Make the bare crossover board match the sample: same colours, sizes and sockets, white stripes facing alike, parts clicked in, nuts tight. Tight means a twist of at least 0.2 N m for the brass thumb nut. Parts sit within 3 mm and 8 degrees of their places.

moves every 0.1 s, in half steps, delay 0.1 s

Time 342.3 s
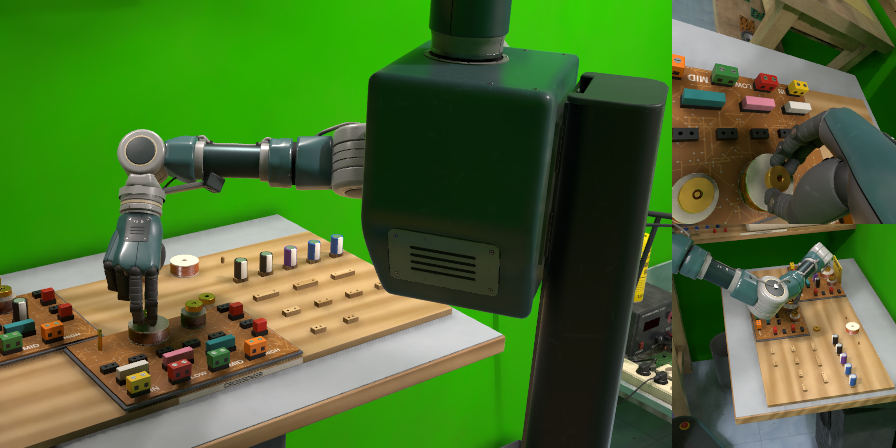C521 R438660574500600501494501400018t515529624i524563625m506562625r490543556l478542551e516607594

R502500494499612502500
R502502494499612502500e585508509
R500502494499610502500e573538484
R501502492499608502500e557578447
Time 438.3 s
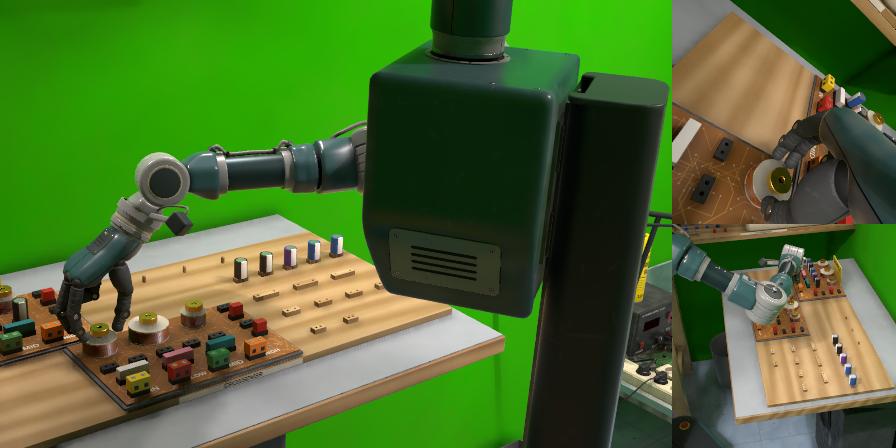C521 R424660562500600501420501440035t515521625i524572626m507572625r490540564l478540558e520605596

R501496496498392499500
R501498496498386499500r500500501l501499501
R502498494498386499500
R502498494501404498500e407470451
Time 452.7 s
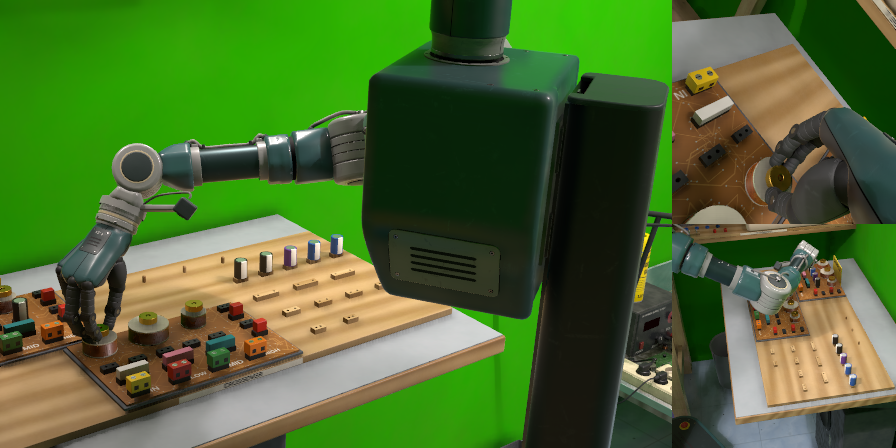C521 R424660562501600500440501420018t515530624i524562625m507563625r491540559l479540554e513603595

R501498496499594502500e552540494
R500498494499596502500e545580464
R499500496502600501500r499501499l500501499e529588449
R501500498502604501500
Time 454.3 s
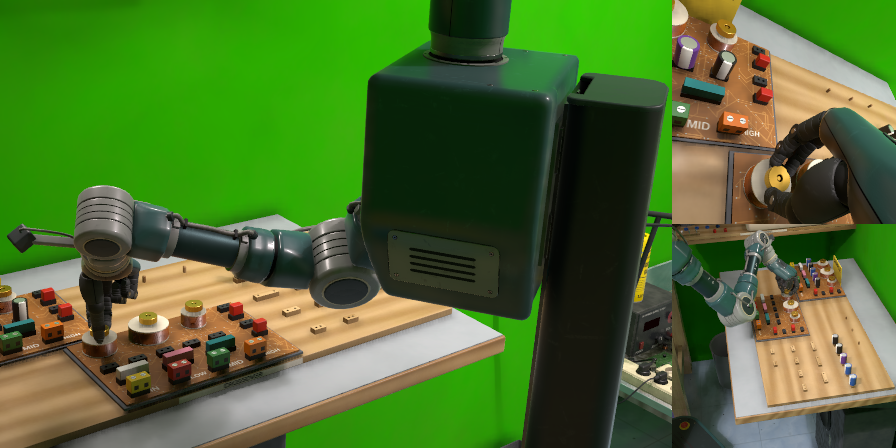C521 R423660562499600500482499598017t515530624i524562625m506562625r490543556l478542551e507632560

R500498500501484498500t501507498i499497499m500497499e505492518
R500498500501468498500t500499500i500501500m500501500
R501498498500448500500
R501498498500420500500t499499500i500502500m500503500
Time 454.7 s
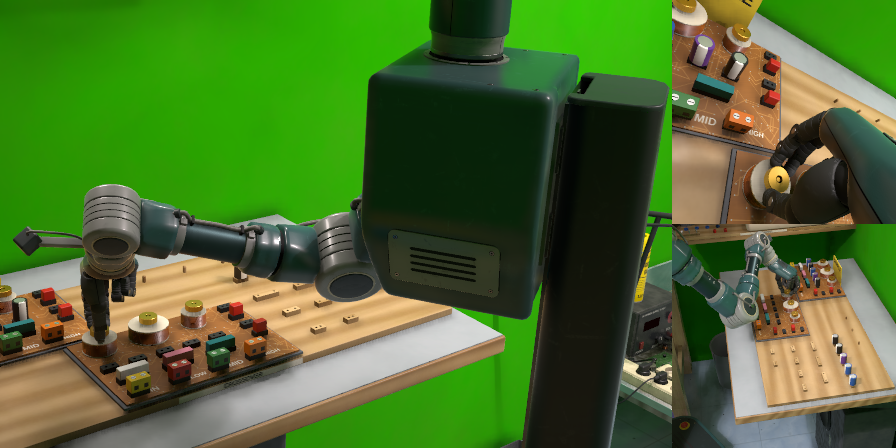C521 R423660563500600501467499594020t516527625i524563625m506563625r490543556l478542551e508631563

R503500497500398500500t499499500i500503500m500503500
R503500497500386500500t499497499i500505500m500505500e568460589
R503500497498384499500t499495499i500506500m500507500r500499502l500499501
R501498496498384499500i500505500r500498506l501498505
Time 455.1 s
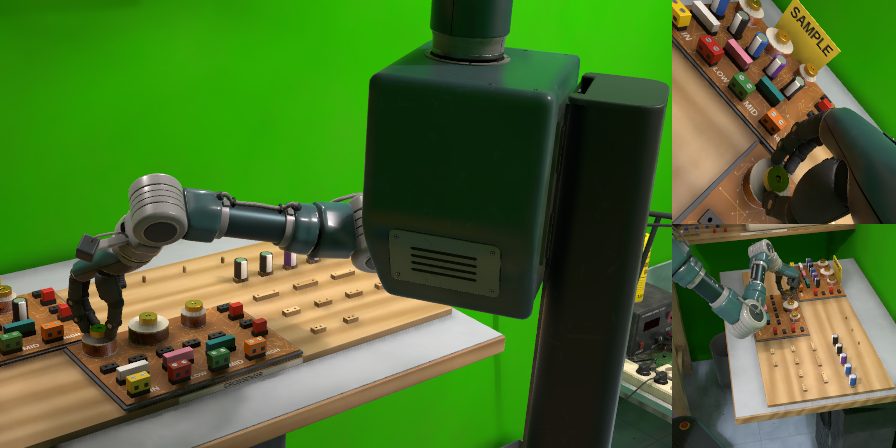C521 R423660563500600501414500551027t516525624i524567625m506567625r490543556l478542551e520627577

R502498494498386499500r500498505l501498507
R502498494497392501500t500500501r500497505l501498505e507434557
R501498496497398501500i500501500r500498503l500500503e487436546
R501496498497402501500r500499503l500500502e469434536
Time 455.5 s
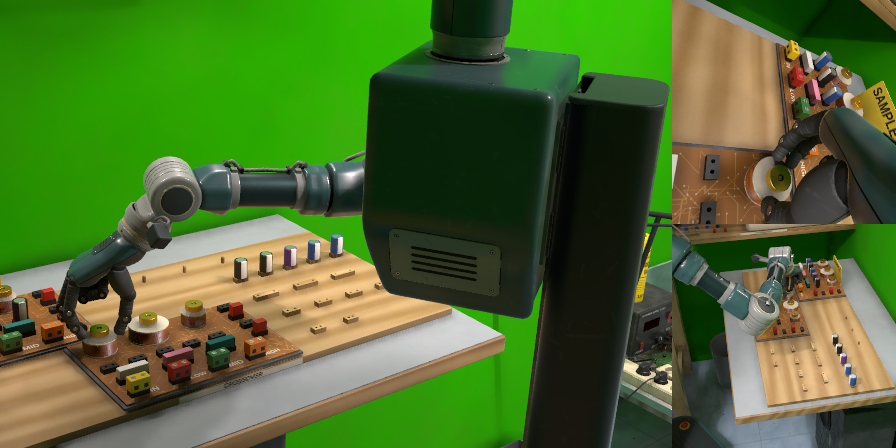C521 R424661562501600501403501476035t515521624i524571625m506572625r490540562l479539557e525615591

R499496497497404501500l500500502
R499496497497402501500
R502500494498394499500r500501501
R501498496498388499500r500501501
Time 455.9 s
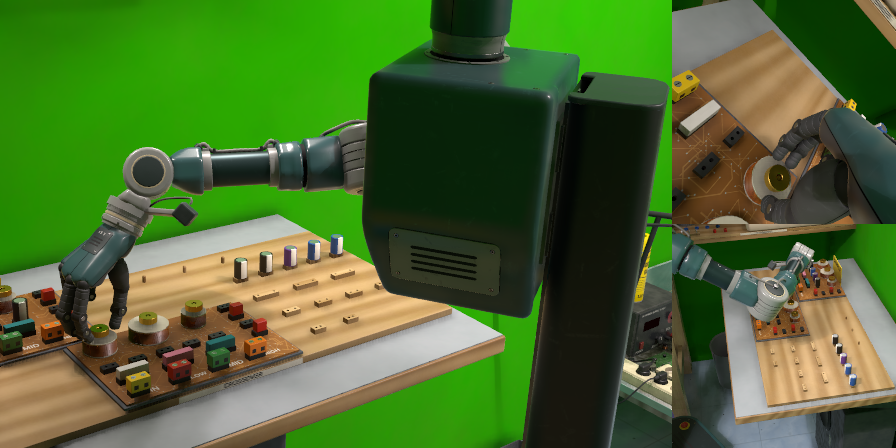C521 R423660563500600501441501419034t515522625i524571625m506572625r490539565l478539559e517606595

R501498496498386499500r500501501e397478456
R502498494500392500500
R501496496500412500500
R503496497501436498500
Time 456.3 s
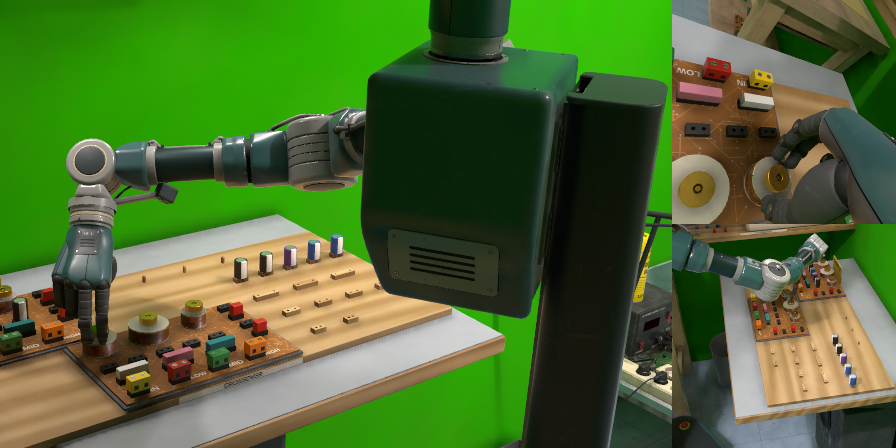C521 R423661562499600500513500401034t515522625i524571625m506572625r490540566l479539559e499602587

R503498499501466498500
hold
hold
hold
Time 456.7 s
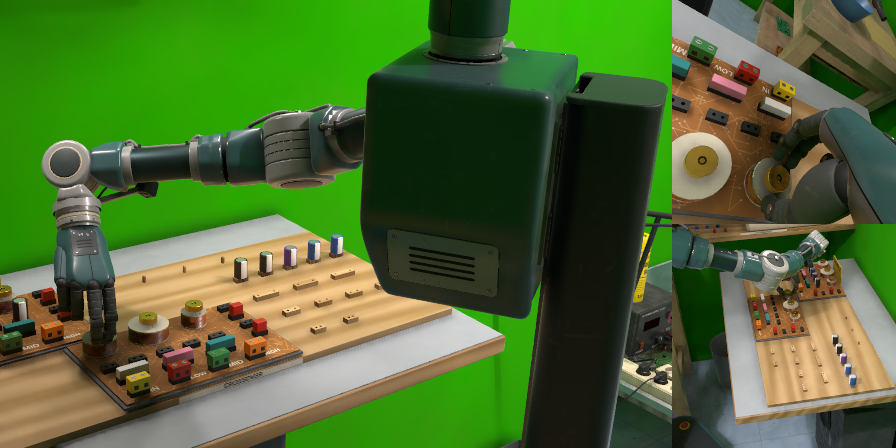C521 R423660562500600500534500406034t515522625i524571625m506572625r490540566l479539559e491600582

R501498496502504501500t500506499i500498500m500497500
R501498496502508501500i500497500m500496500
R503498497500508500500t500506499i500497500m500496500
R503498497500506500500t500504500i500497500m500496500
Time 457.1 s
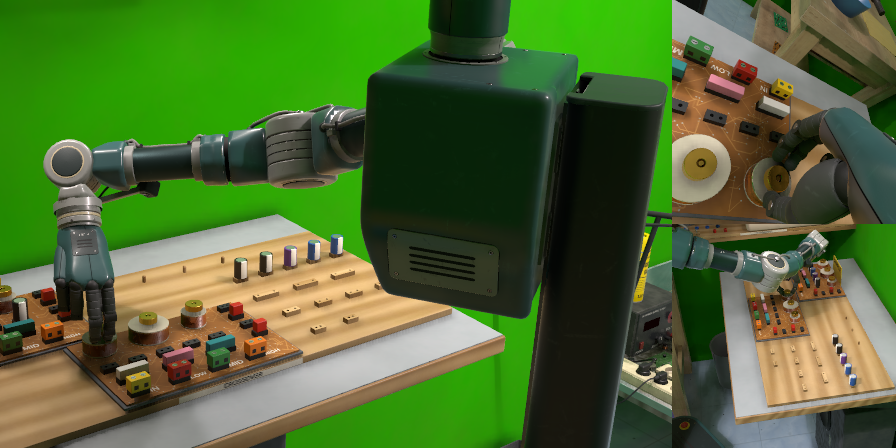C521 R423660562500600500531500405027t515527624i524569625m506569625r490540566l479539559e492600582

R503498497500506500500t500500501i500497500m500496500
R503498497500506500500t500498500i500497500m500496500
R503500497500506500500i500497500m501496500
R501500498500510500500i500497500m501496500
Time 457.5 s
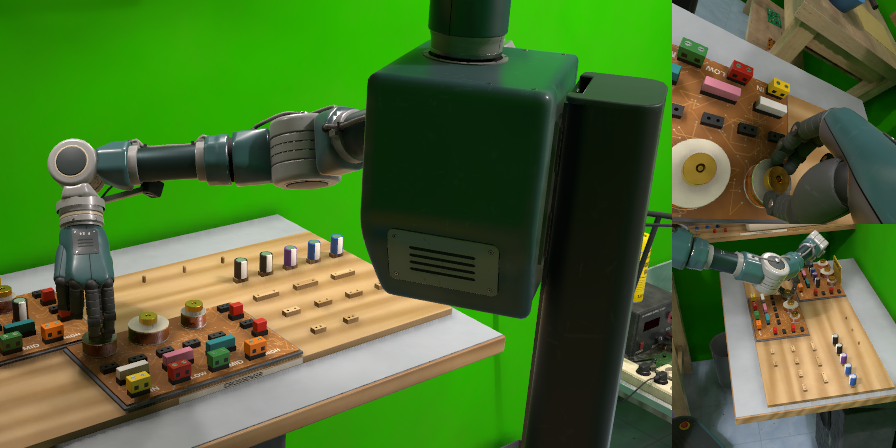C521 R424660562500600500527500404024t515526625i524566625m506564625r490540566l479539559e493601583

R501498498500524500500i500497500m500498500
R501498498500540500500i500497500m500501500
R501498498500560500500i500496500e553510532
R501498498500578500500t500501500i500501500m500499499
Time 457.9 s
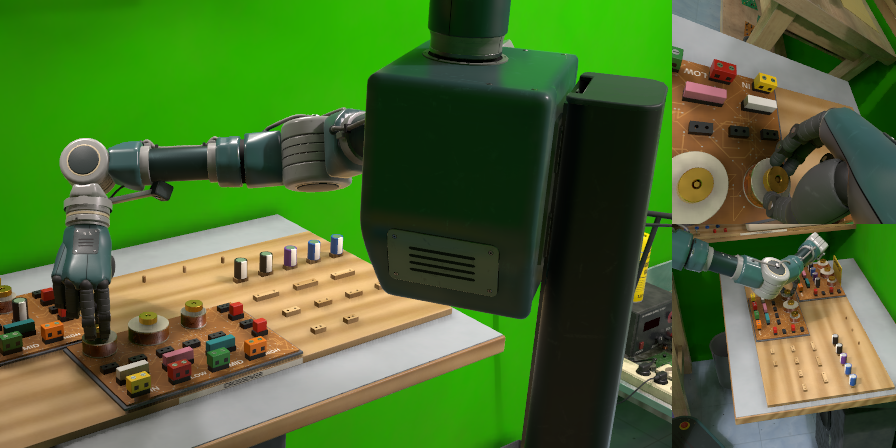C521 R423660562500600500507500400022t515526624i524563625m506563625r490540566l479539559e497602585

R503498499502596501500t501508498i499498499m500495498r500500499l500500499
R500500500501608503500t501515496i498494498m499491497r500500497l500500497
R501500498499608502500t502518495i498492498m499490497l501500497
R501498498499602502500t502516496r500500497e568516516
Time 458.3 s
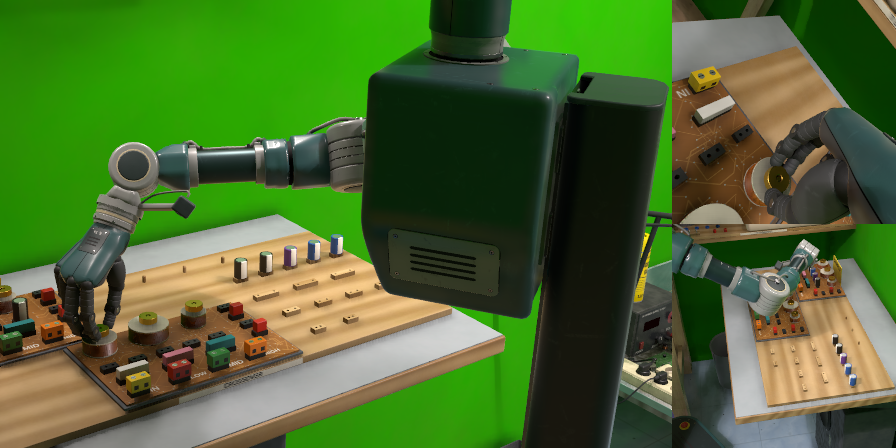C521 R423660562501600501442501419018t515529623i524563625m506562625r490540564l478539558e513605593

R501498496499600502500i499492498r500500497l501501498e557550487
R499498496501602503500t501515496i499492497m500491496l501500498e548586455
R501500496499606502500r500500497l500500498e531590438
R501500498500612500500r500500497l500500498
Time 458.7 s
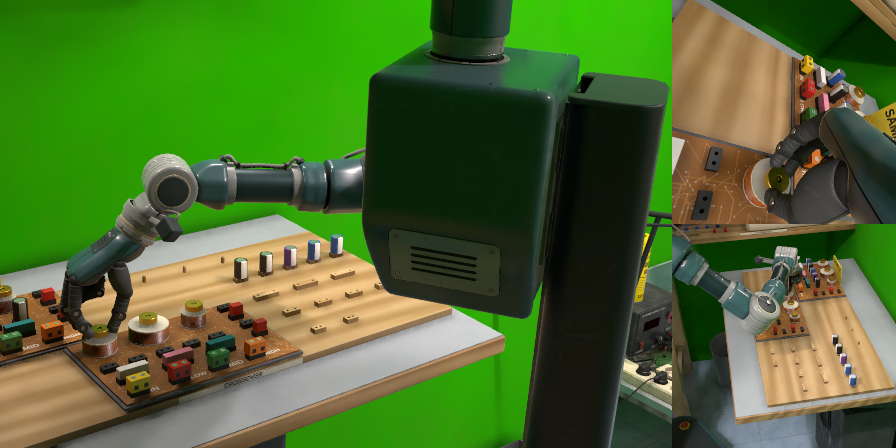C521 R423660562500600500403500477018t515529624i524562625m506562625r490540561l479540555e525614592

R501500498502618501500
R501500498502620501500r500501498l500501498
R501500498502620501500
R501500498501620498500
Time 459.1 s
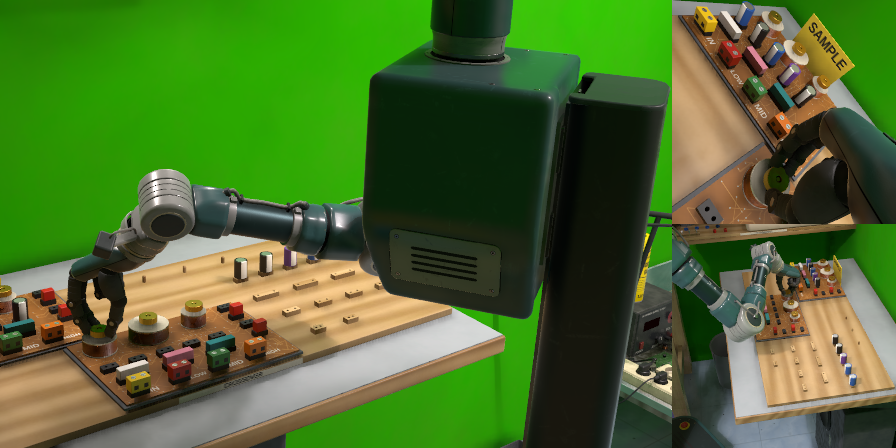C521 R423660563499600499417499555018t514529624i524562625m506561625r490541558l479540553e523628577

R503498497501614498500t502516495i499493498r499501499l500501499
R501498496503592497500
R501498496503564497500e448498454
R501498496501534498500r500501499
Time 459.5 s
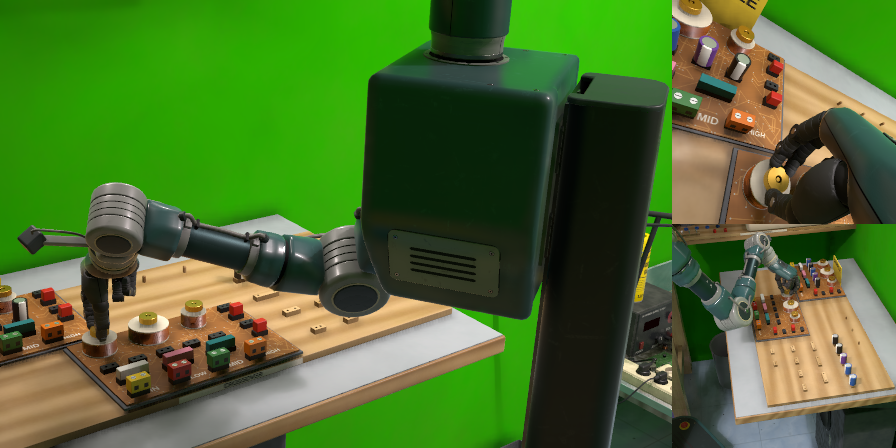C521 R423660563499600500474500596018t514529624i524562625m506561625r490542557l478542551e510634559

hold
Rt502512497i499495499m500493498r500501499l500500499
Rt502511497i499496499m500494498r500501499
hold
Re496492513
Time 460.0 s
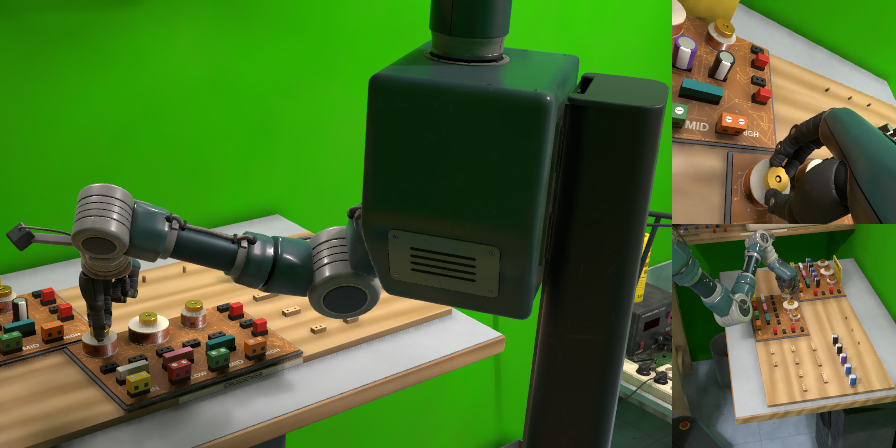C521 R424660563500600500483500599018t515529624i524562625m506562625r490543556l478542551e507634556

Re496488520
hold
hold
R501500498500494500500t501510498
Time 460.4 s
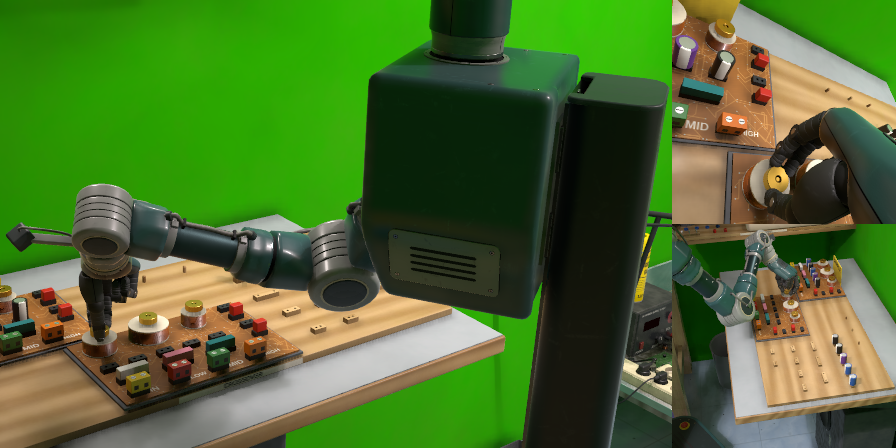C521 R424660563500600500483500599018t515529624i524562625m506562625r490543555l478542550e506633559

R501498498500486500500t501504499i499498499m500497499
R501498496500468500500t500499500i500501500m500501500
R501500498500448500500i500501500
R501500498500418500500t499499500i500502500m500502500e554486568
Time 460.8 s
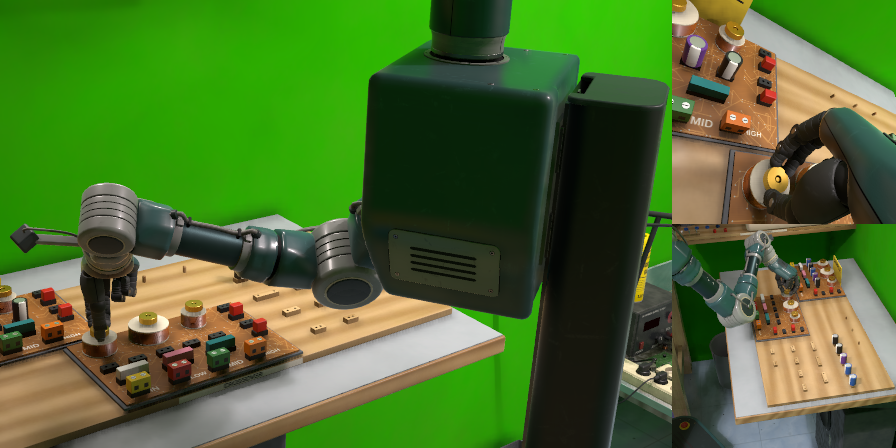C521 R423660563500600500472500596020t515528624i524563625m506562625r490543555l478542550e509633561

R501498498500396500500t500498500i500502500m500502500
R503498499500384500500t500496500i500504500m500504500
R503498497500380500500t500493500i500507500m500508500r500498504l500499504
R501498496499382502500t500496500r500499503l500499503e544438584
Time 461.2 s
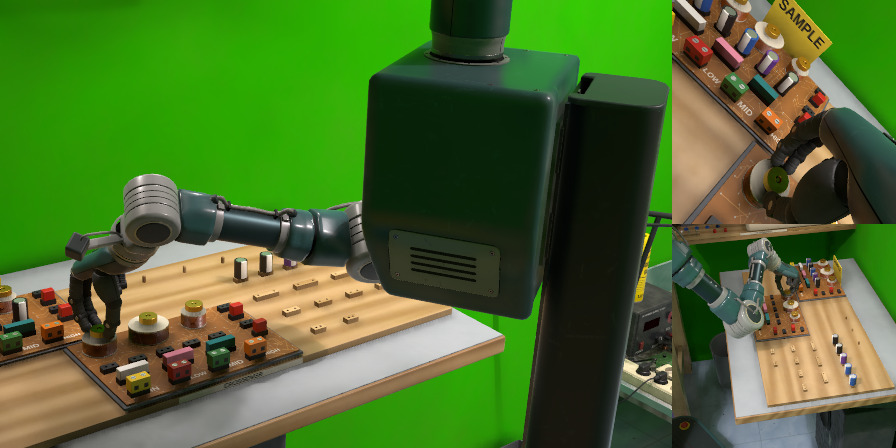C521 R423660563501600501418500558025t515525624i524566625m506565626r490543555l478542550e520628576

R501496496497386501500t500499500r500498507l501498506
R501496498497392501500r500499504l501499502
R501496498497398501500l500500502
R501498498497402501500r500500502l500500502e465438535
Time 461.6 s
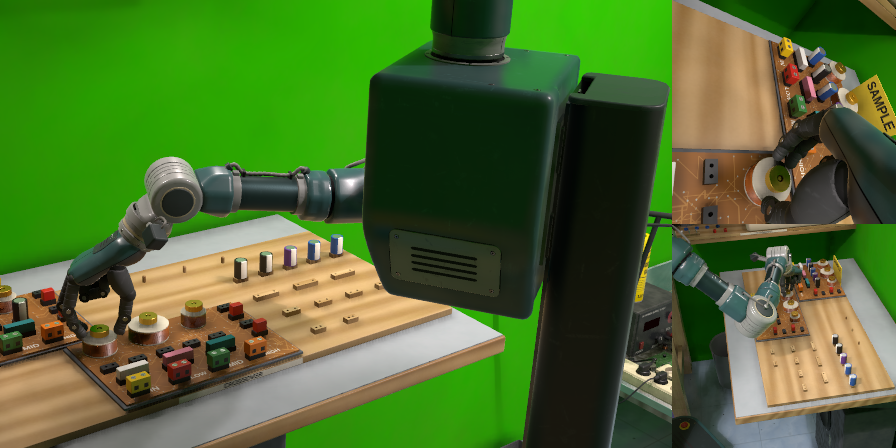C521 R424660562501600501402501481035t515522624i524571625m506572626r490541562l478540556e526616590

R501498498498402499500r500500502e451444522
R499496502500402500500r500500502
R501496498498392499500r500500502l500500502
R501498498498384499500r500500502
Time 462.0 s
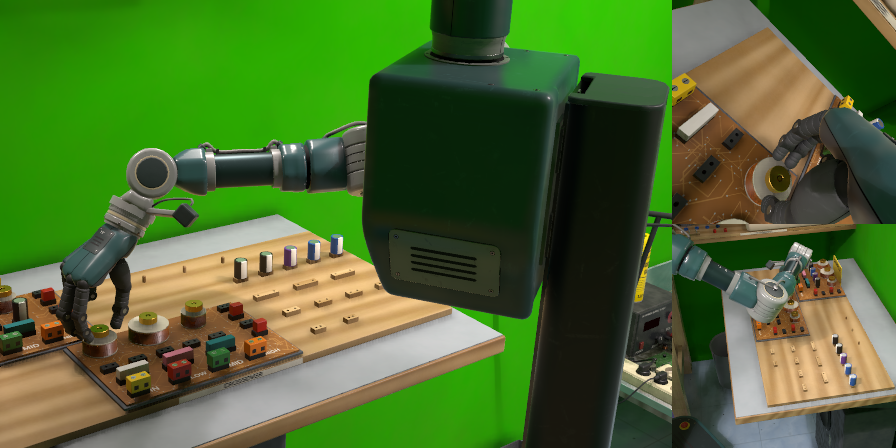C521 R424660562500600501437501422035t515522624i524571625m506572626r490540564l478540558e517606594

R501498496498380499500l501500501
R501498496501384498500
R501496496501404498500
R503496497501430498500
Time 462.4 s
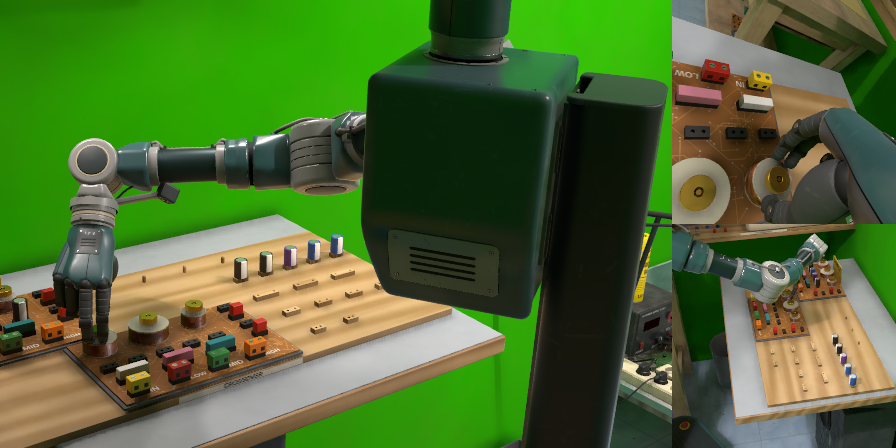C521 R424660562499600500513500401035t515522624i524571625m506572626r490540566l479540559e497603585

R504498499501460498500
hold
hold
hold
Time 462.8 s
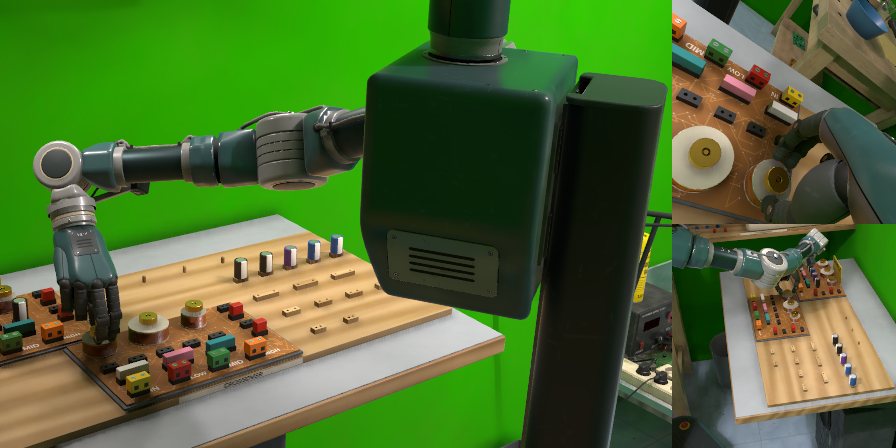C521 R424660562500600499545500411035t515522624i524571625m506572626r490540566l479540559e488600579

R501500496502504501500t500504500i500496500m500494499
R501500496502508501500
R503500497500508500500t500504500m500495500
R501498496500506500500t500504500i500496500m500496500
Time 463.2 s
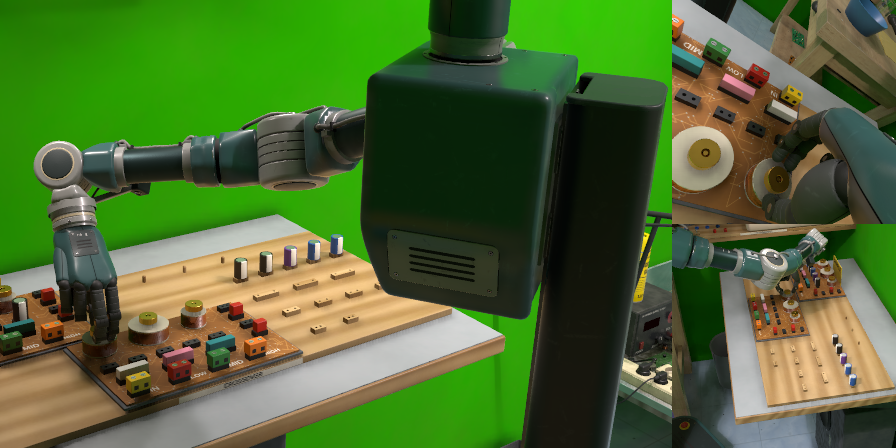C521 R424660562500600500543500410029t515525624i524569625m506568625r490540566l479540559e489600580

R501498496500506500500i500496500m500496500
R501498498500506500500t500503500i500496500m500495500
R501500496500506500500t500498500i500496500m500496500
R501500496500510500500i500496500m500501500
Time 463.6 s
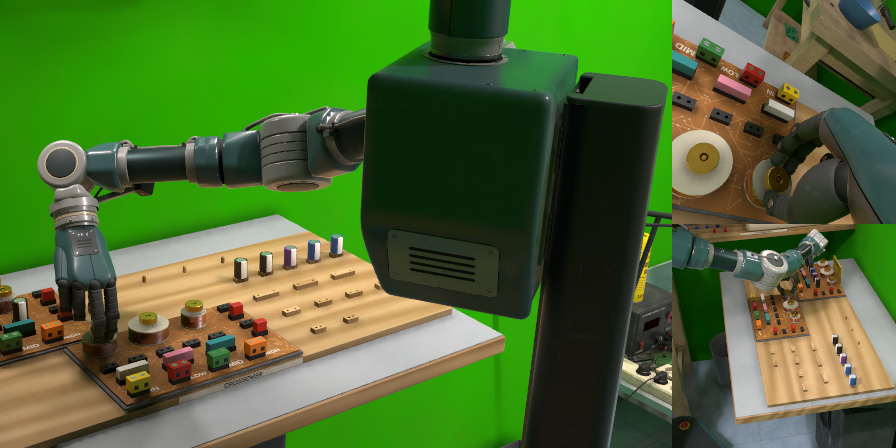C521 R424660562500600500539500408022t515527624i524564625m506564625r490540566l479540559e490601580

R503498497500524500500i500496500e518500516
R503498499502540501500t500504500i499500500m500498500
R503498499502560501500t500510498i499498499m500494498r500500498l500500499
R501500498499578502500t501515497i499495498m500492498r500500497l500500497
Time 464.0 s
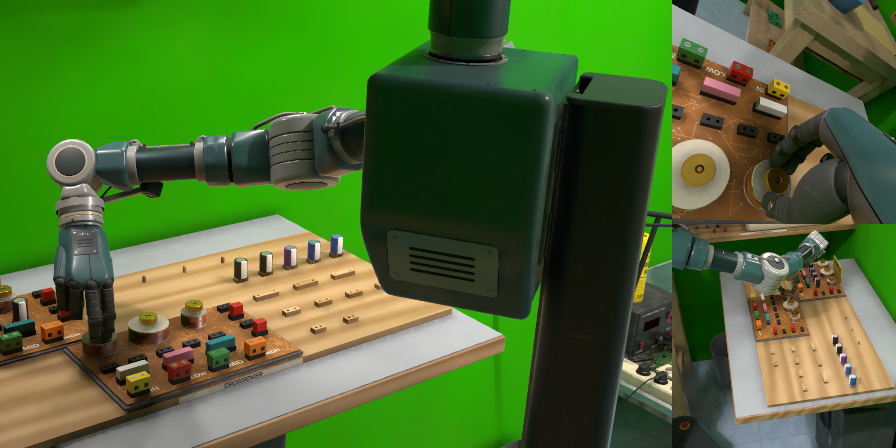C521 R424660562500600500524500403022t515526624i524562626m506564625r490540566l479540559e494601583

R501500498499596502500i499494498m500493497
R501498498499606502500t502515496i499493498m499492497r500500497
R503498499499608502500t502516495i499492497m499491496r500500497l501501498e588508539
R501498498499606502500t502517495l501501498e577508527
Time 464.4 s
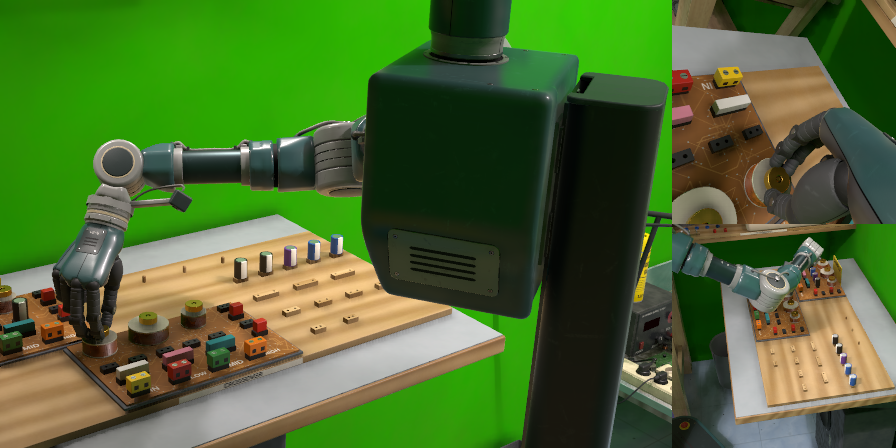C521 R424660562500600501461501408018t515529624i524562625m506562625r490540563l479540556e510606591

R501498496499604502500t502516495m500490496r500500497l500501498e565534500
R499498496499602502500l500500498e555572467
R501498496500606500500r500501497l500500498e538592441
R501500498502612501500
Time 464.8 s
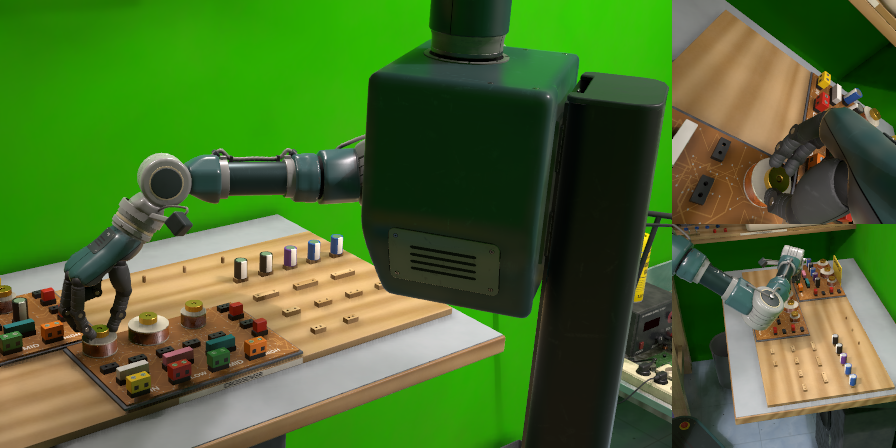C521 R423660562500600500409500458018t515529624i524561625m506562625r490540559l479541554e524613592

R501500498502614501500i498492498r500501498l500501498e498570428
R501498498502614501500
R501498498503614499500r499501499
R501500498503616499500
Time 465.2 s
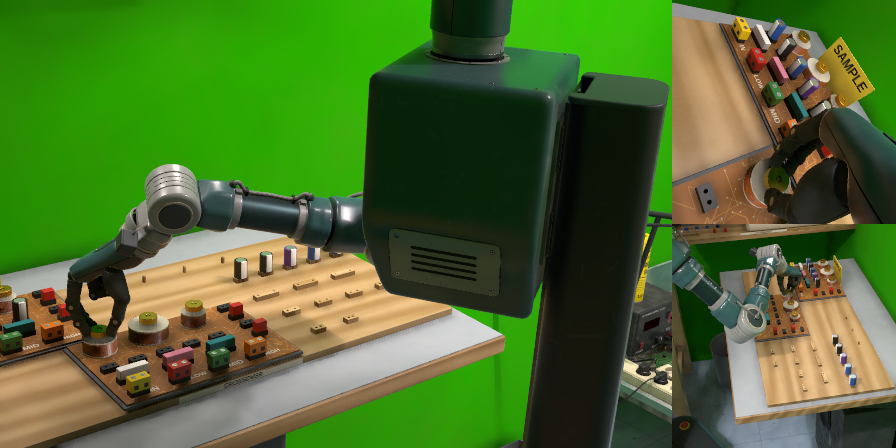C521 R423660562499600499406500534018t515529624i524562625m506562625r490541557l478541552e525628578

R503498499503608499500
R503498497503594499500e435514428
R501498496501576498500
R501498496501560498500e450496461
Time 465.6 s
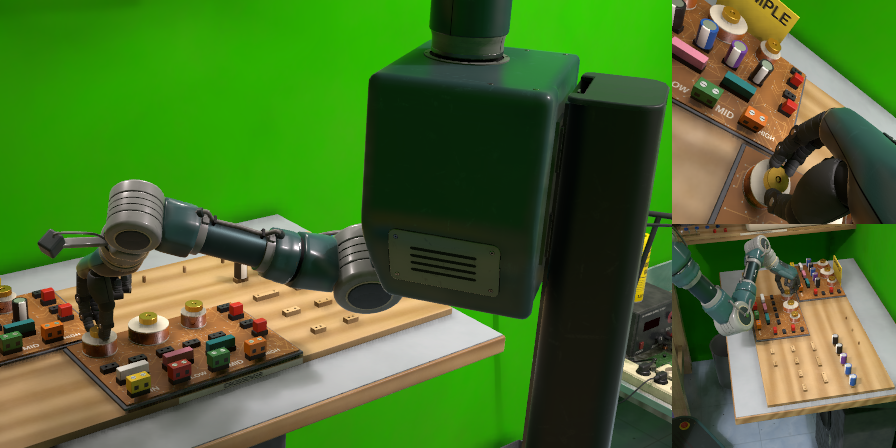C521 R423660563499600500454500589018t515529624i524561625m506562625r490542556l478542551e514635561

R501498496501540498500
hold
R503498497501506498500t504517495r500501499
hold
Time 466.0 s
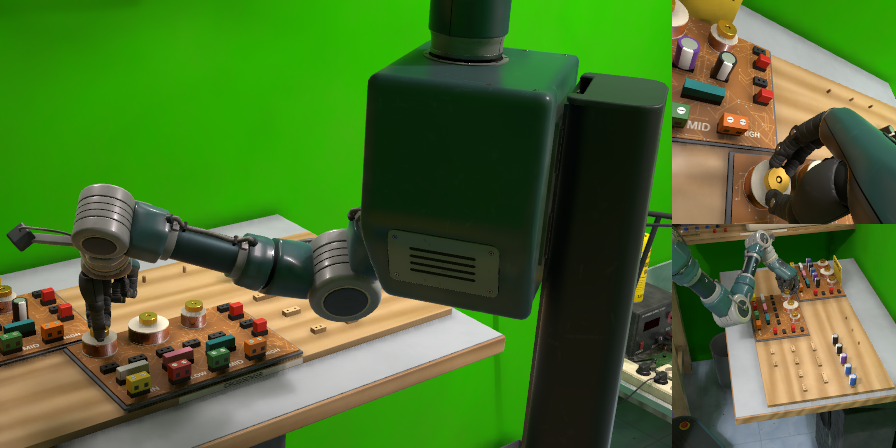C521 R423660563499600500482500598018t514529624i524561625m506562625r490542556l478542551e507635555

Rt505516495
R501498496500498500500t502508498i499497499m500496498
R501498496500496500500t499500500i499500500m500501500r500499500
R503496497500494500500t499499500i500501500
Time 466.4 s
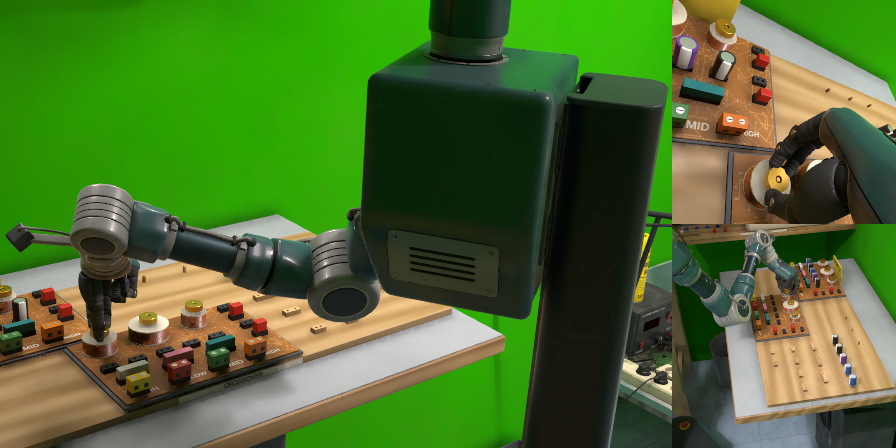C521 R423660563500600500482500598018t514528624i524561625m506562625r490543556l478542551e507635555

R503496499500492500500t499498500i500501500m500501500
R501496498500492500500t500498500i500502500m500502500
R501494498502492501500t500497500i500503500m500503500e502494513
R503490499502500501500t501494500i500508500m500508500r500499504l500499501
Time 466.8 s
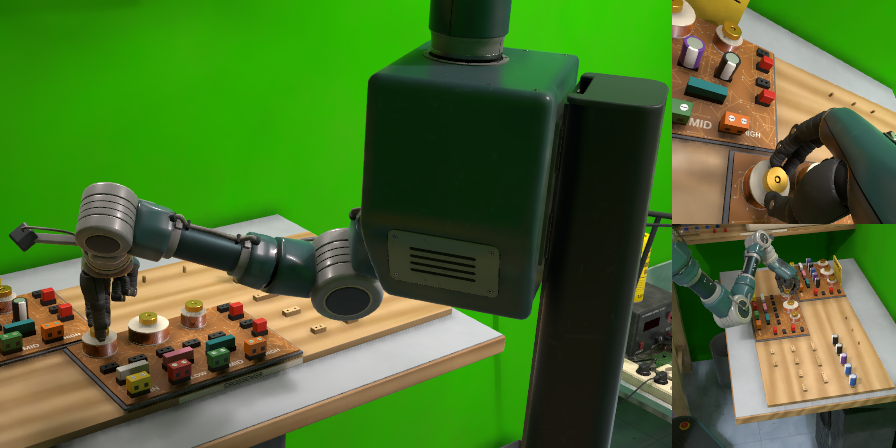C521 R423660563500600500477500597023t514526624i524564626m506564626r490542556l478542551e508635556

R504484499500512500500t501496500r500499503l500498505
R503482497500524500500r500499507l500499504
R503482497500528500500l500499503
R503486497500520500500l501498503
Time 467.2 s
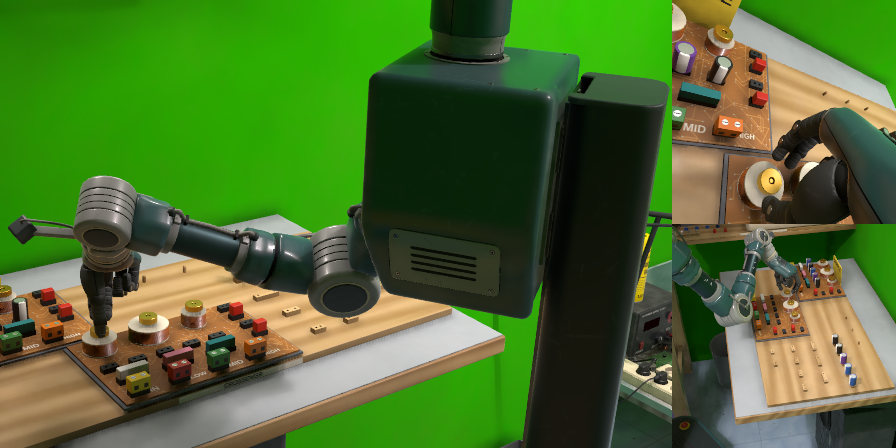C521 R424657563500600500484500599035t514522624i524571626m506572626r490541560l478540555e506634556

Rr500500502l501499503
Rr500500502
Rr500500502
Rl500500501
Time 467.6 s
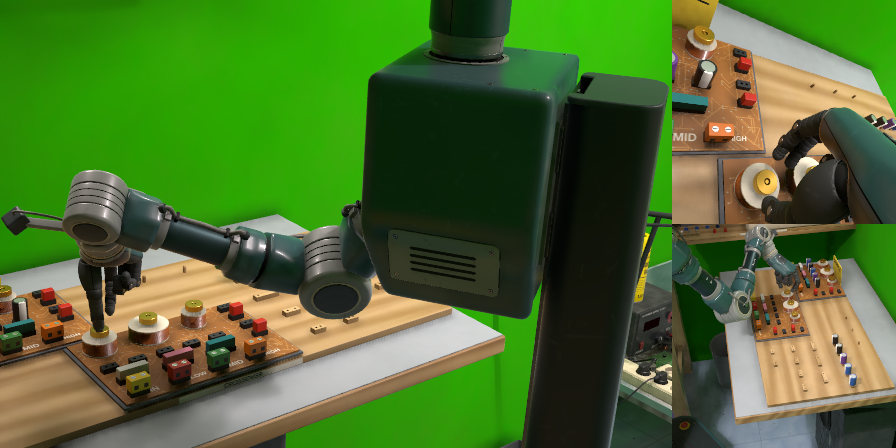C521 R424656563500600500493500600035t515522624i524572626m506572626r490540565l479539558e504633554

Rt500499501i499502501m500499499l500500501
Rt500491502i498511502m499488492
R501498496t500479501i496523501m499478477
Rt501472499i494527498m500474460
Rt501475497i495522496m500484460
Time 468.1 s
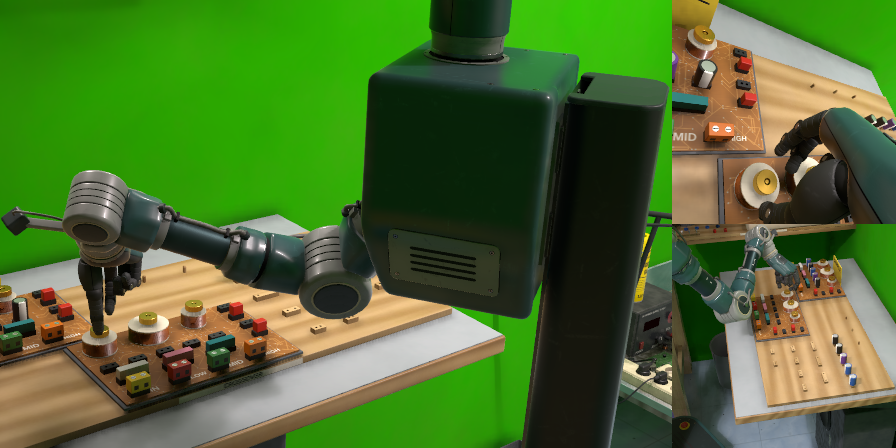C521 R424656563500600500493500600044t514513626i522583628m506559616r490540566l479539559e504633554

Ri498513497
Ri497505498m501498491
Rm500500496
Ri498500500
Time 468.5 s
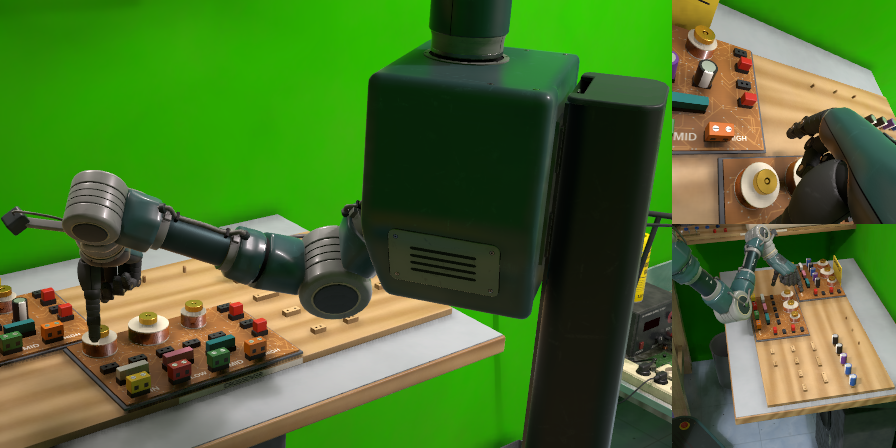C521 R424655563500600500493500600071t515489623i517606624m506543577r490540566l479539559e504633554

R501500498t500510502i499489502
R501502498t500515501i500483500
R501504498500502500500t500515498i500484497
R501504498t500511494i500489490
